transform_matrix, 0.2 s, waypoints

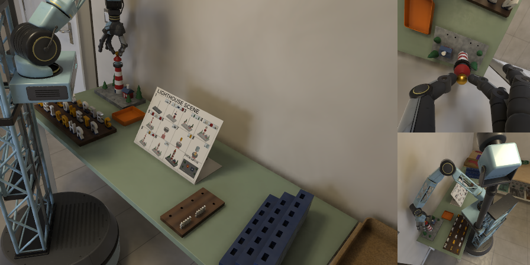R 360 599 284, 0 0 -100, -75 66 0, 24, tips 0 -27 176, 30 94 176, 0 19 178, -30 95 176. Base. Camera 331 -1312 951, 24 81 -54, 97 -24 8
matrix: -0.661 -0.750 0.002 0.360 -0.750 0.661 0.004 0.599 -0.004 0.001 -1.000 0.284; gripper: 0.024; thumb: 0.000 -0.027 0.176; index: 0.030 0.094 0.176; middle: 0.000 0.019 0.178; ring: -0.030 0.095 0.176
base: 0.000 0.000 0.000

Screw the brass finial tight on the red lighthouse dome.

matrix: -0.286 -0.958 0.000 0.360 -0.958 0.286 0.004 0.599 -0.004 0.001 -1.000 0.283; gripper: 0.031; thumb: 0.000 -0.031 0.176; middle: 0.000 0.023 0.178
